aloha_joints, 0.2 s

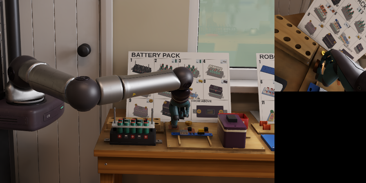R joints 36 93 93 78 -61 73 -62, 575 136 12, 0 0 -100, -15 99 0, 5, tips 18 32 107, 19 60 109, 6 43 69, -9 40 61, -21 40 55. Torso joints 573. Base. Camera 734 -1326 475, -20 96 -22, 98 20 1
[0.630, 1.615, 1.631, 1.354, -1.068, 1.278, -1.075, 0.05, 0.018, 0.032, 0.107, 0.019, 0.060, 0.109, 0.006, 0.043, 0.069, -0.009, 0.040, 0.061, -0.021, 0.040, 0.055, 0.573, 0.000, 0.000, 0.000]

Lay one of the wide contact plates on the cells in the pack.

[0.695, 1.556, 1.679, 1.428, -1.026, 1.324, -1.031, 0.00, 0.018, 0.039, 0.103, 0.020, 0.051, 0.104, 0.006, 0.043, 0.067, -0.010, 0.040, 0.058, -0.021, 0.040, 0.053, 0.571, 0.000, 0.000, 0.000]
